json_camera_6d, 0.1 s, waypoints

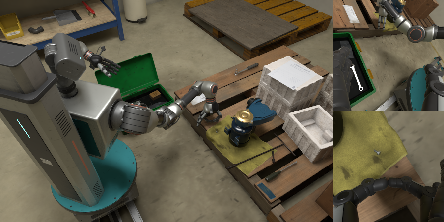R 284 70 1614, 14 87 48, -99 10 12, 0, tips 0 -10 129, 23 90 139, 0 6 130, -23 88 140. L -306 -222 1489, 82 56 12, -10 35 -93, 126, tips 0 76 145, 23 -74 147, 0 -74 147, -23 -74 147. Base. Camera 1399, -4 -69 -72
{"right": {"position": [0.284, 0.070, 1.614], "rotation": [-0.056, 0.487, -0.872, -0.988, 0.100, 0.119], "gripper": 0.000, "thumb": [0.000, -0.010, 0.129], "index": [0.023, 0.090, 0.139], "middle": [0.000, 0.006, 0.130], "ring": [-0.023, 0.088, 0.140]}, "left": {"position": [-0.306, -0.222, 1.489], "rotation": [0.560, -0.753, -0.345, -0.098, 0.353, -0.930], "gripper": 0.126, "thumb": [0.000, 0.076, 0.145], "index": [0.023, -0.074, 0.147], "middle": [0.000, -0.074, 0.147], "ring": [-0.023, -0.074, 0.147]}, "base": [0.000, 0.000, 0.000]}

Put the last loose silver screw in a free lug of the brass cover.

{"right": {"position": [0.284, 0.071, 1.602], "rotation": [-0.380, 0.634, -0.674, -0.916, -0.155, 0.370], "gripper": 0.018, "thumb": [0.000, -0.019, 0.130], "index": [0.023, 0.102, 0.129], "middle": [0.000, 0.017, 0.131], "ring": [-0.023, 0.101, 0.131]}, "left": {"position": [-0.306, -0.221, 1.489], "rotation": [0.561, -0.753, -0.345, -0.098, 0.353, -0.930], "gripper": 0.126, "thumb": [0.000, 0.076, 0.145], "index": [0.023, -0.074, 0.147], "middle": [0.000, -0.074, 0.147], "ring": [-0.023, -0.074, 0.147]}, "base": [0.000, 0.000, 0.000]}
